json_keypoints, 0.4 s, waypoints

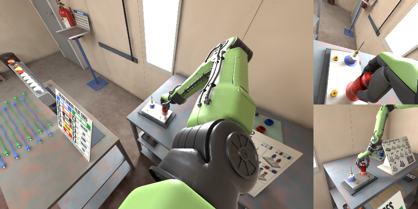R 373 -509 940, 0 1 -100, 87 -50 0, 36, tips 15 20 124, 24 71 126, 6 72 125, -10 43 56. Base. Head -52 50. Camera 97 -61 1586, 40 -51 -77, -79 -61 0
{"arm": {"points": [372.1, -509.5, 1059.8, 348.3, -494.7, 939.8, 397.0, -522.7, 939.8], "thumb": [15.3, 20.3, 124.2], "index": [24.3, 71.3, 125.6], "middle": [5.8, 71.9, 125.3], "ring": [-10.3, 43.2, 56.0]}, "base": [0.0, 0.0, 0.000], "head": [-0.909, 0.873]}

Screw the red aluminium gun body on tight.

{"arm": {"points": [372.6, -509.2, 1057.8, 349.0, -494.6, 937.9, 396.3, -522.8, 937.8], "thumb": [15.7, 19.2, 124.2], "index": [24.3, 71.4, 125.6], "ring": [-10.3, 42.4, 56.0]}, "base": [-0.1, 0.0, 0.000]}
